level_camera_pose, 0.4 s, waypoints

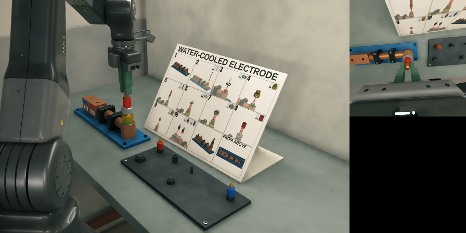R -145 385 1018, -1 100 0, 63 1 -78, 15. Base. Camera 555, 0 42 91, 100 0 0
R464596505499600500563501422015 B500500500

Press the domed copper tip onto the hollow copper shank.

R464595504500600500563500422030
